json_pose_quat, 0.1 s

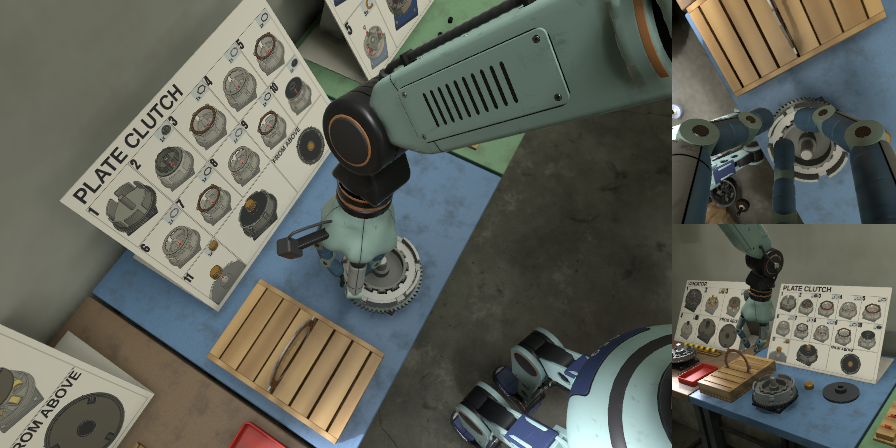R 370 226 164, -12 26 -96, 75 -60 -26, 20, tips 0 -18 147, 16 9 147, -16 9 146. Base. Camera 219 334 747, 34 -22 -91, -64 -77 -6
{"arm": {"position": [0.370, 0.226, 0.164], "rotation": [0.145, -0.896, -0.420, -0.002], "gripper": 0.020, "thumb": [0.000, -0.018, 0.147], "index": [0.016, 0.009, 0.147], "middle": [-0.016, 0.009, 0.146]}, "base": [0.000, 0.000, 0.000]}

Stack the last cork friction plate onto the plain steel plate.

{"arm": {"position": [0.370, 0.246, 0.166], "rotation": [0.126, -0.864, -0.488, -0.003], "thumb": [0.000, -0.019, 0.147], "middle": [-0.016, 0.010, 0.146]}}
